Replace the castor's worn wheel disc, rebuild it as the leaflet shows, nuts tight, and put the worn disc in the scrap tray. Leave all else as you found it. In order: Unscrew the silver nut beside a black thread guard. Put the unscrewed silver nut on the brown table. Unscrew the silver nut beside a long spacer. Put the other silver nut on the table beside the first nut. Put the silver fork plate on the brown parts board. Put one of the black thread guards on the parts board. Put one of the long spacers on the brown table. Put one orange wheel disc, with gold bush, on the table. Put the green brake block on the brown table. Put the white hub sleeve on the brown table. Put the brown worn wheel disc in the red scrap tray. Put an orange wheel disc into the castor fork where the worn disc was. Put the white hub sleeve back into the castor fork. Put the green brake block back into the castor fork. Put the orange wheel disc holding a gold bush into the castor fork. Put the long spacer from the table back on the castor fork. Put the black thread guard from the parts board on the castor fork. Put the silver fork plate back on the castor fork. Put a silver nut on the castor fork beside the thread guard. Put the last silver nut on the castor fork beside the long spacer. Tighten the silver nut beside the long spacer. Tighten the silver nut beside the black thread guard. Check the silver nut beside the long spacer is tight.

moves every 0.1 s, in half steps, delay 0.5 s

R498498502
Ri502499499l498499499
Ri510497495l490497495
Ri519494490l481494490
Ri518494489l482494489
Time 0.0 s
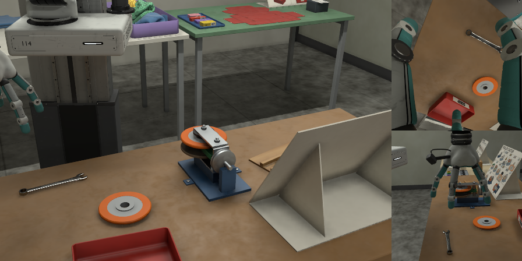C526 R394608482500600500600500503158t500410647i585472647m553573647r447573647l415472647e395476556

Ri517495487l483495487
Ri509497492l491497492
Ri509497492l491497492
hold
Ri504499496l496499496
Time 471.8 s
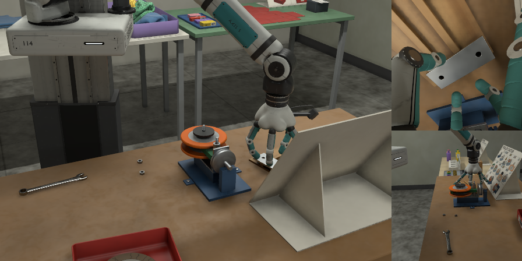C526 R553656526500600500421500438062t500461647i611464631m523532647r477531647l389464631e475536560

R496510501
R496508501
R496508501
R496510501
R498510502
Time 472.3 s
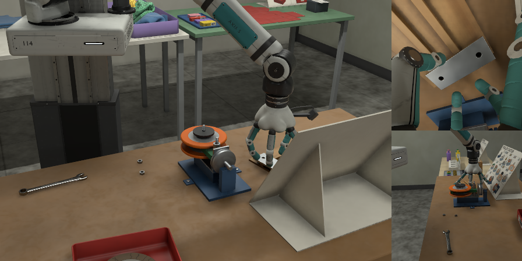C526 R553656526500600500421500438061t500461647i611464631m522531647r477532647l389464631e475536560

R498508502
R496506501
R498504502
R498502502
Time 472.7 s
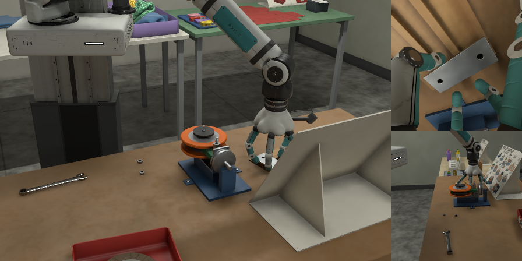C526 R553659526500600500421500438061t500461647i611464631m522531647r478532647l389464631e476538559

hold
hold
Rt500501500i502499498m499499500r501499500
Rt500505500m497496500r503496500
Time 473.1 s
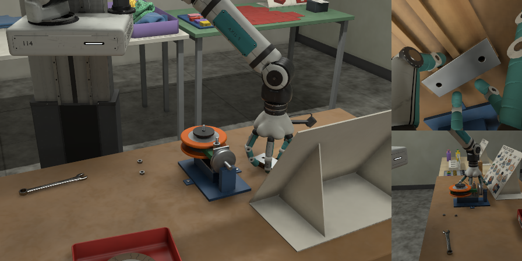C526 R553661526500600500421500438061t500461647i611464631m522531647r478532647l389464631e476540559

Rt500505500m497495500r503495500
Rt500505500m497495500r503495500
Rt500501500m497495500r503495500
R498498500m497495500r503495500
Rt500499500m497495500r503495500
R498498502m498498500r501499500
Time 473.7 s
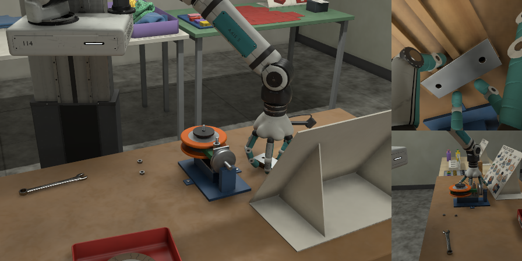C526 R553662526500600500421500438055t500464647i611464631m521529647r479529647l389464631e476540559

Rt500507498i501500499m498497498r502497498l499500499
Rt500513495i498500502m495493496r505493496l502501502
Rt500518493i495501504m493489494r507489494l505502504
Rt500516493i493502506l507502505
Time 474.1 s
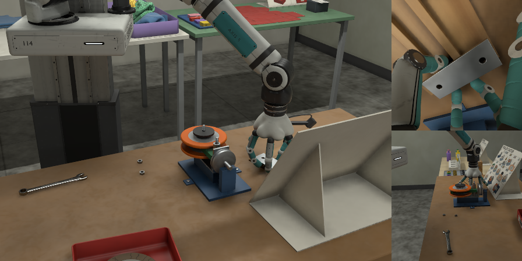C526 R553662526500600500421500438046t500465647i611464631m517524647r482524647l389464631e476540559

Ri494502505m494488494r506488494l506502505
Ri494502505r505488495l506502504
Rl506502504
Ri497501502m495488495l506502504
Rl507502504
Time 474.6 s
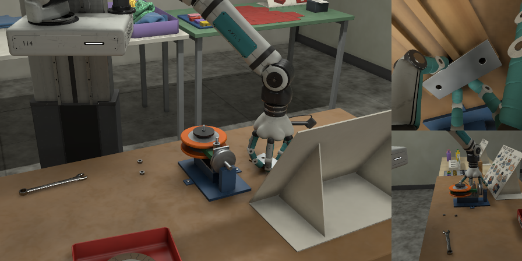C526 R553662526500600500421500438042t500468646i607465635m515523646r485523646l394466635e476540559

hold
Ri498501502r504488495
R498494502i497501502m496487495l504501502
R498490502i498501501
